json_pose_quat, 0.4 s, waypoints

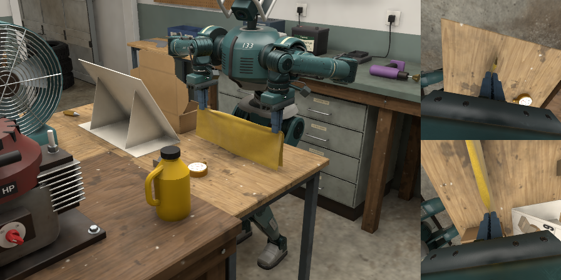R 461 150 135, -1 0 -100, 100 0 -1, 3. L 454 469 135, 0 0 -100, 100 1 0, 2. Base. Camera 1461 1212 637, -64 -66 -40, -71 70 -1
{"right": {"position": [0.461, 0.150, 0.135], "rotation": [0.003, -0.707, -0.707, 0.001], "gripper": 0.003}, "left": {"position": [0.454, 0.469, 0.135], "rotation": [0.001, -0.704, -0.710, 0.002], "gripper": 0.002}, "base": [0.000, 0.000, 0.000]}

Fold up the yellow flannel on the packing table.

{"right": {"position": [0.423, 0.150, 0.078], "rotation": [0.001, -0.707, -0.707, -0.001], "gripper": 0.005}, "left": {"position": [0.415, 0.470, 0.076], "rotation": [0.001, -0.704, -0.710, 0.000], "gripper": 0.005}}
